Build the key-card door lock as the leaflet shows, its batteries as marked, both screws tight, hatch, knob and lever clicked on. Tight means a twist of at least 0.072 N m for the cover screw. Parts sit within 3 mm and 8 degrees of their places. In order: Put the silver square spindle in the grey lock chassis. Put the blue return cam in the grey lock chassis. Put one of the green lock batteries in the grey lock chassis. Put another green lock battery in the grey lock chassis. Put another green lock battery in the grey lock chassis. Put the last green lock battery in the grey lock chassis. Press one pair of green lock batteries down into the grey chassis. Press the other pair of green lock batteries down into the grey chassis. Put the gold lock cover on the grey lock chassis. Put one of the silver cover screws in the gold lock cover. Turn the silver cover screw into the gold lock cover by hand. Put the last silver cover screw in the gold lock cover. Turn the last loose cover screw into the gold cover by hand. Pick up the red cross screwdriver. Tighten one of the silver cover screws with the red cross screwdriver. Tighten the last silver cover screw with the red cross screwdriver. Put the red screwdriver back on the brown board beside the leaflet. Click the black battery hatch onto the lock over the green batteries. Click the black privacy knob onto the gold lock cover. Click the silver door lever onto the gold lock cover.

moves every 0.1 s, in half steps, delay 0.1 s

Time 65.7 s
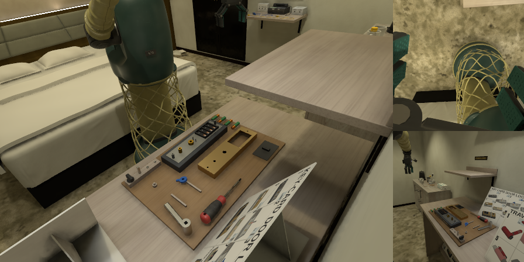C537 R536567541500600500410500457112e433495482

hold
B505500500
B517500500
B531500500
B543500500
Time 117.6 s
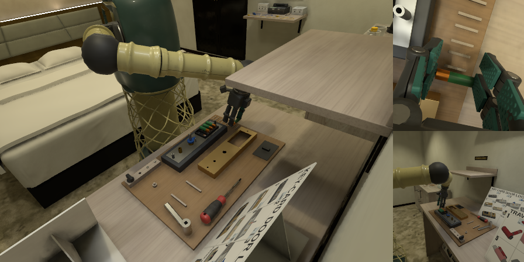C537 R527639454482597518569500572050e426548415

R486420493500548500500e454456492
R481446487502570501500e443462488
R478476484502584501500e437472486
R478494484500588500500e436476488
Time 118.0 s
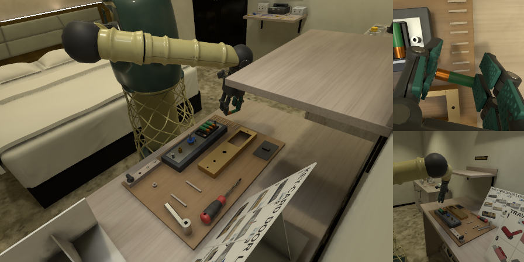C537 R524627452492597524595500531050e415540412

R478498484500590500500e435468491
R476500483500590500500e440464495
R476498483500588500500e445460499
R478500484500588500500e449452505
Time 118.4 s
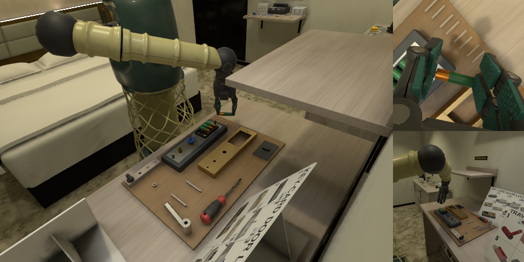C537 R519627448509597524593500464050e402532411

R476500483500590500500e459442513
R476500483500588500500e468434518
R478498484500586500500e480428525
R478498484500584500500e495424532
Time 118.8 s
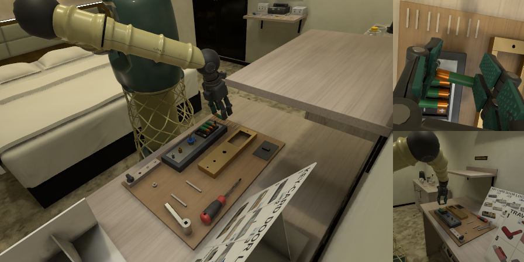C537 R514627444523597513550500413050e395518415

R478500484500582500500e505420540
R478498484500580500500e517418547
R478498486499582502500e528418553
R479498486499582502500e539420557
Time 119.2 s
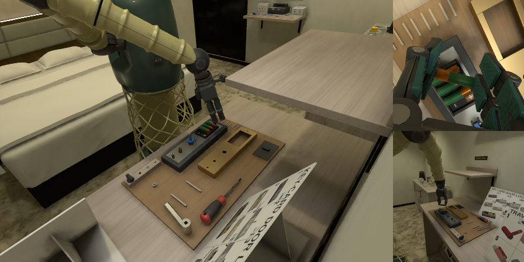C537 R508627440526596498490500400050e398501425

R478500484499582502500e548424562
R476498483499582502500e548432562
R476498483500586500500e552442561
R476498483500590500500e555450560
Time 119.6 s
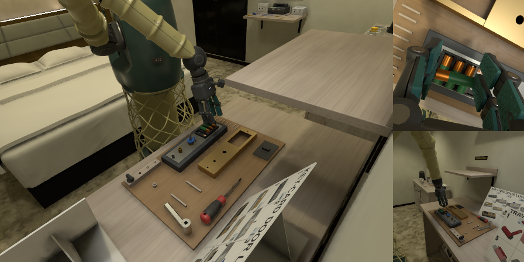C537 R503627436520597483433500426050e408486438

R474500484499590502500e554460556
R474500484499590502500e552468551
R474500484500590500500e548476545
R474500484500590500500e541484538
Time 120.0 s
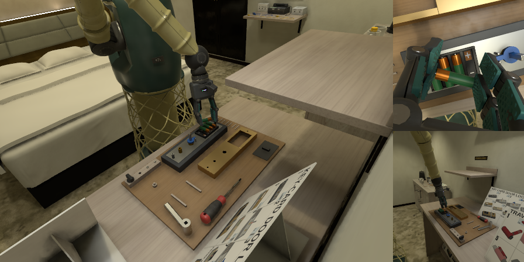C537 R497627433504597475401500485050e419478449

R474500484499590502500e538490531
R476504485499588502500e536498524
R478514486500584500500e535506515
R481526489500570500500e535514504
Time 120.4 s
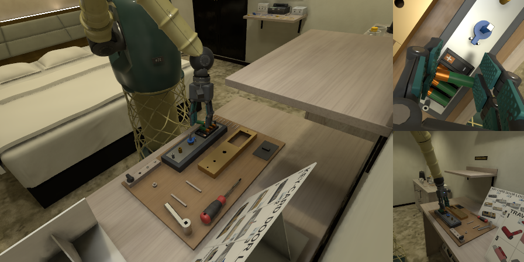C537 R492629430487597478413500550050e426478454

R488536491500540500500
R496536499500516500500
R500520500
hold
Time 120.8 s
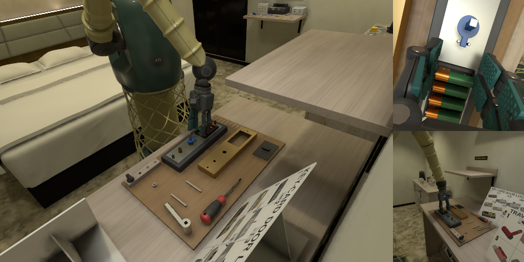C537 R490635429483597481425500566050e432481454

R500498500500500500500
hold
R499500502
R499502502
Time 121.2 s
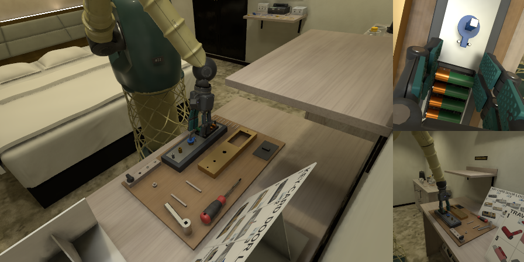C537 R490635429483597481425500566050e432481454

R497504501
R497512501
R499516502
hold
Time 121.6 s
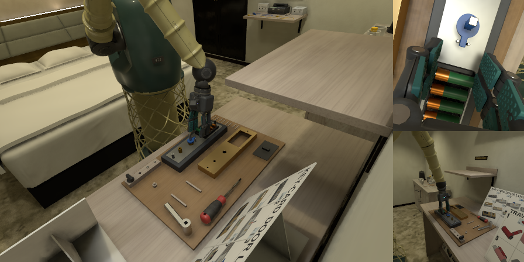C537 R490637429483597480425500566050e434482454

R497504501
hold
hold
R497504501500500500515
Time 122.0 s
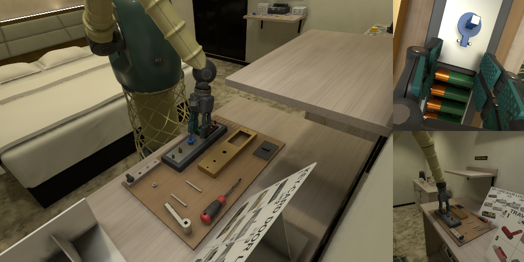C537 R490637429483597481425500566050e434482453

R497502501500500500510
hold
R500500500
hold
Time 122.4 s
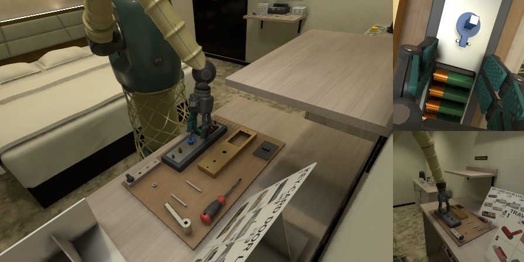C537 R490638429483597481425500566060e434482453

hold
R500482500
R500466500e476484502
R500474500
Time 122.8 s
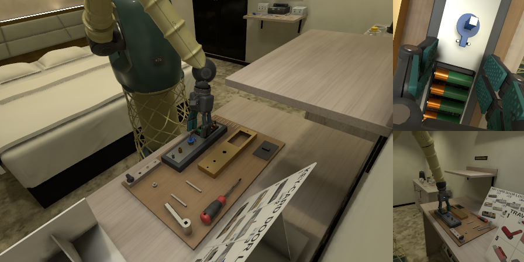C537 R490634429483597481425500566060e431480454

R501492503503500499483
R509502510512500491500
R517504517521500482467
R518502521525500477500
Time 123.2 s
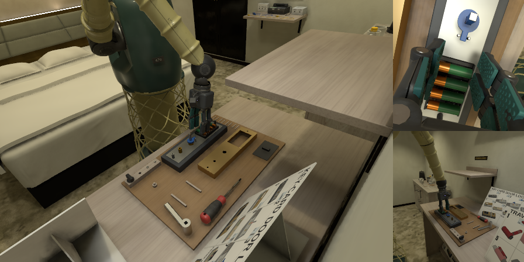C537 R492633431489599489425500566029e424482448

R517502519525498479500e423536432
R510502512516498486500e447528453
hold
R501510503
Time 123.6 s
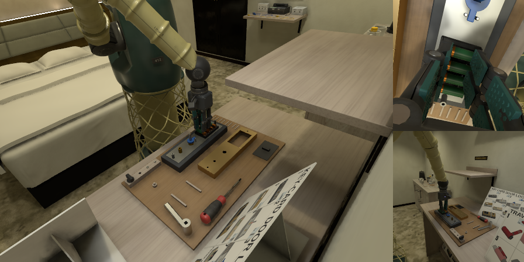C537 R494634434500600500424500565026e414487439

R502520501
R500526500
R500524500
hold
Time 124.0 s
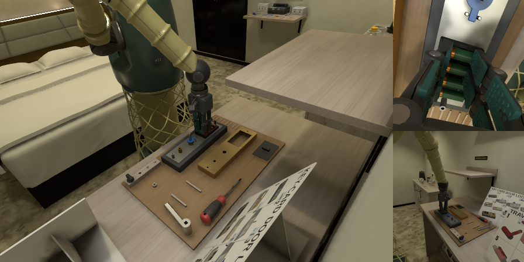C537 R494637434500600500424500565026e416488438

hold
R502494501e492500497
R505478504
R518476521
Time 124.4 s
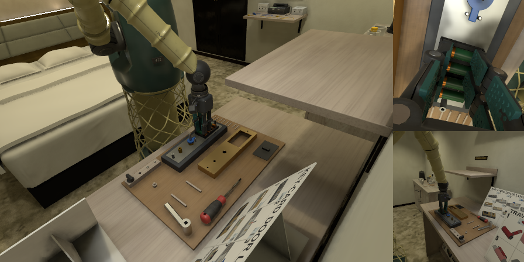C537 R494636434500600500424500565026e415488439

R532488541
R534504540e537500516
R525516526
R509524512
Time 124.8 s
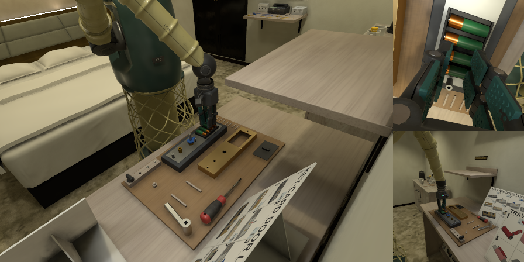C537 R501636441499600500424500565026e422487442

R503526503
R499524502
R500516500
R500500500
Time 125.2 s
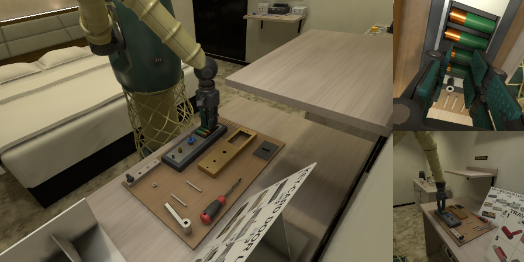C537 R501637442500600500424500565026e424488442

R500484500e486496497
R500470500
R499466502
R499478502
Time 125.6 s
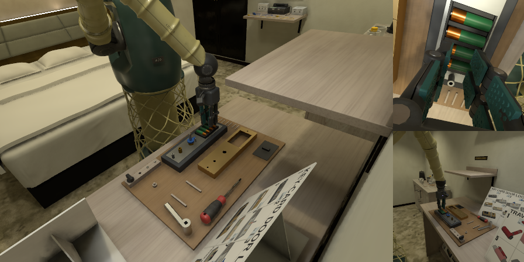C537 R501633442500600500424500565026e421486443

hold
hold
hold
R507490488500502500540
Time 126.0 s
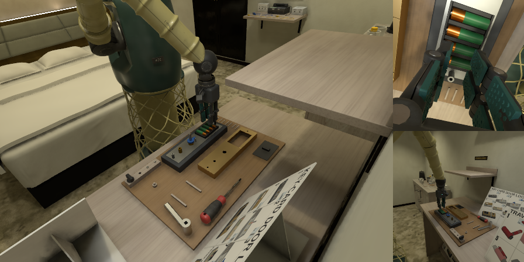C537 R501632442500600500424500565026e420485443

R515482469500502500540
R529492443500502500540e492526474
R539508423500502500538e504548461
R545524412e516556461
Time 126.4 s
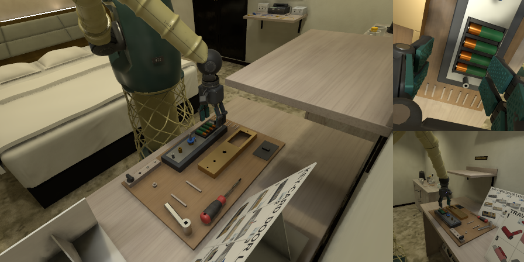C537 R507630431500600500425500566082e419491438

R545530412500502500500e523560466
R541536421e526560469
R533540431498502499500e527556473
R521542452e524546481
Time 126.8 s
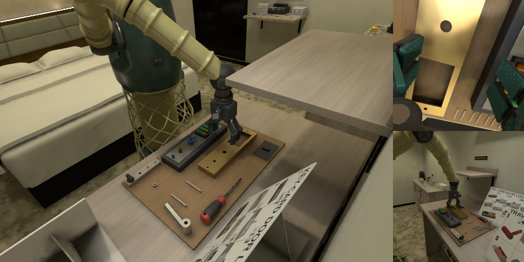C537 R515638413499600501426499567089e424504430

R513538477
R506522494
hold
hold
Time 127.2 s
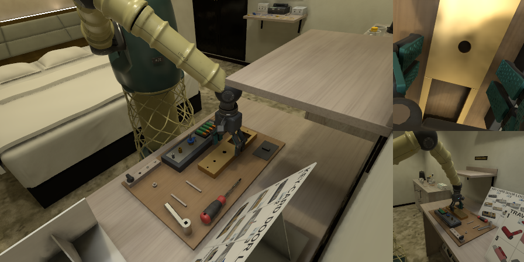C537 R517643410500600500426499567089e427509429

hold
R496510499
R495522496
R496524499
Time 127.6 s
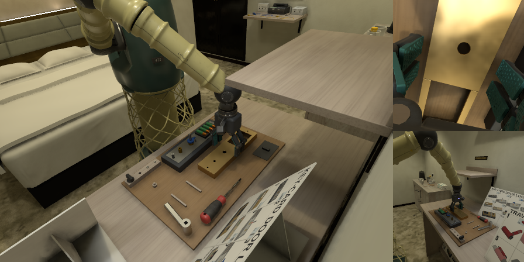C537 R517644410500600500426500567089e427509429

R498520499
R500510500
hold
hold
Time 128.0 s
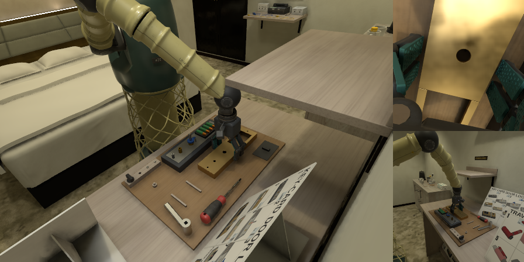C537 R516648409500600500426500567089e429511428

R499500502500500500481
hold
hold
hold
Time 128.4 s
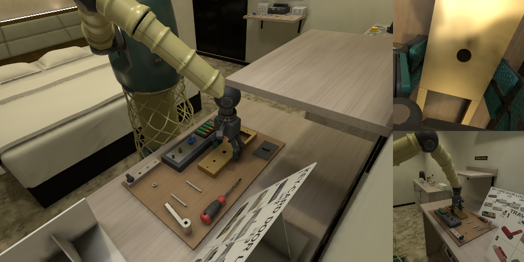C537 R516648409500600500426500567078e429511428

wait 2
R500492500500500500490
R501478498
R503474499e487490500
R500484500
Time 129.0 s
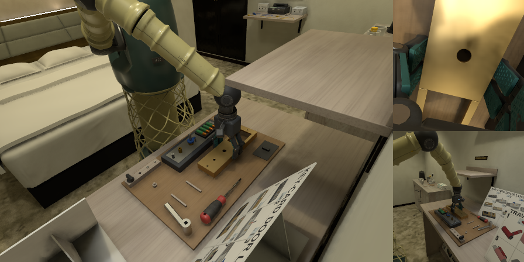C537 R516645409500600500426500567078e427509429

R500494500
hold
hold
R499498502
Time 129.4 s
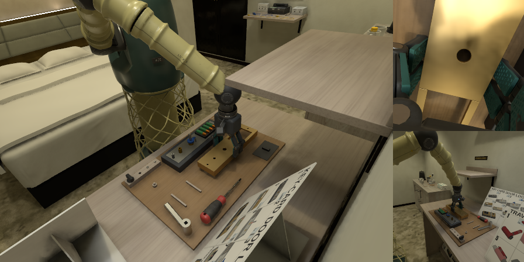C537 R516644409500600500426500567078e427509429

hold
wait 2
R492476504
R480452508
R457434519e449446511
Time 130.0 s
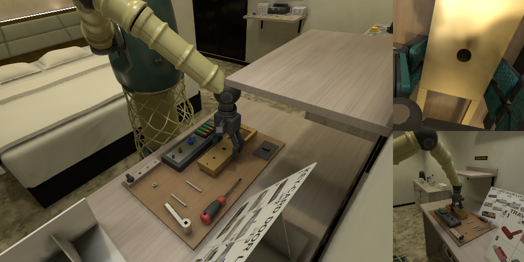C537 R515641410500600500426500567078e424505430

R435428527500498500500e429436515
R418432534e419430519
R410440538502498501500e416434521
R409456539e420444520
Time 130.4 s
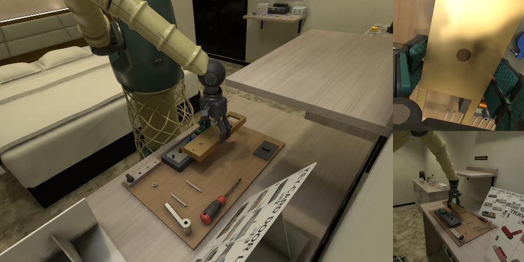C537 R500627416501600500425501566078e407490434

R414476537501498503500e433460516
R442508526
R472532513
R492542504
